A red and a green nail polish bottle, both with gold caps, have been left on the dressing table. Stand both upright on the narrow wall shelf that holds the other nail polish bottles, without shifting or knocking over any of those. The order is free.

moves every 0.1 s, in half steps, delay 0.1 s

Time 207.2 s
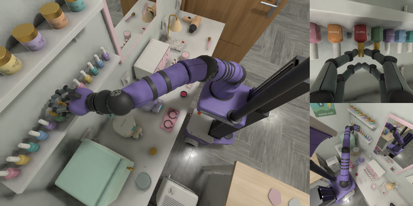C566 R415615303406530515484500401010t518487646i518513646m482508644r482494644e544612335

hold
Ri500493498
R500500500t500502499i500497499m500499500r500501500
Rt500499500i500501500m500501500r500499500
R501500499
R511496497t500498500i500502500m500502500r500498500
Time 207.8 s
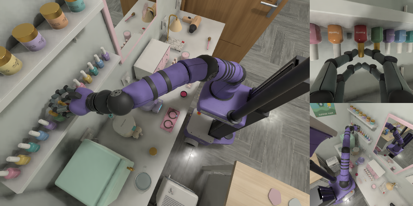C566 R415615303406529515484500401012t518486647i518514647m482508644r482493644e544612335

R524492494t500498500i500502500m500503500r500497500
R541488491501500499500t500496500i500504500m500504500r500496500
R554486487500500497500t500495500i500505500m500508501r500491501
R567484485498500496500m500508502r500490502
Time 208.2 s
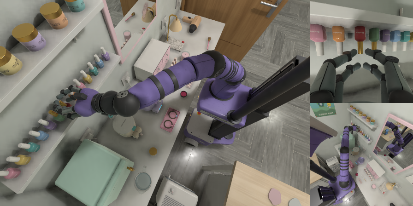C566 R422614301406530515484500401018t518482647i518517647m482512644r482490644e549607336

R577484483500500494500m500507502
R577486483500500494500r500495501
R568490483498500493500i500501500m500503501
R557492487498500493500
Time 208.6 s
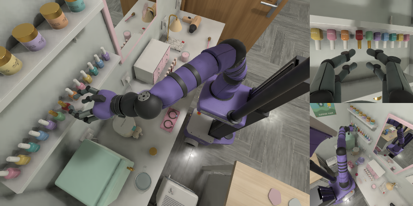C566 R438611297407533515484500401025t518480647i518520647m482519646r482481646e561596338

R548494489498502493500
R536496492500502494500
R525498493501500496500
R513498498500500497500
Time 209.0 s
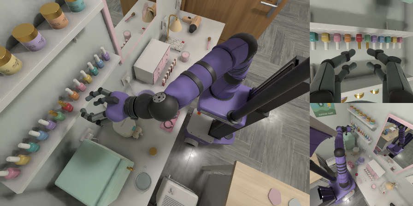C566 R448610295408537515484500401025t518479647i518521647m482520647r482480646e568592339

hold
hold
hold
hold
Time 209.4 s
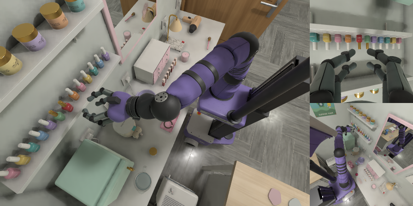C566 R449610295409538515484500401025t518479647i518521647m482520647r482480646e569592340

hold
hold
hold
hold
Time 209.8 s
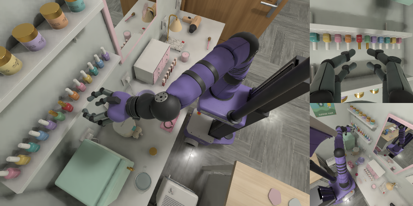C566 R449610295409538515484500401025t518479647i518521647m482520647r482480646e569592340

hold
